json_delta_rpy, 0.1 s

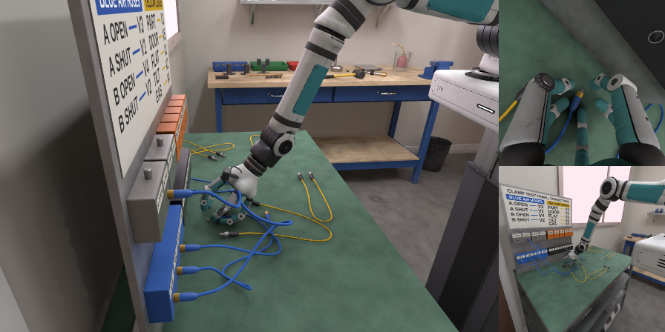R 754 88 29, 63 21 -74, 7 -97 -21, 47, tips 0 -32 146, 30 -10 147, 19 25 147, -17 25 146, -29 -10 147. Base. Camera 662 797 520, 0 -90 -45, -100 -1 1

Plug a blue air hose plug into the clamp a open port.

{"arm": {"position": {"x": -0.5, "y": 0.7, "z": -1.6}, "grip": 0.18, "thumb": {"thumb_x": 0.0, "thumb_y": 4.2, "thumb_z": 0.0}, "index": {"index_x": -2.9, "index_y": 0.6, "index_z": 0.0}, "middle": {"middle_x": -1.7, "middle_y": -3.3, "middle_z": 0.1}, "ring": {"ring_x": 1.7, "ring_y": -3.1, "ring_z": 0.6}, "little": {"little_x": 4.3, "little_y": 1.8, "little_z": -0.2}}}
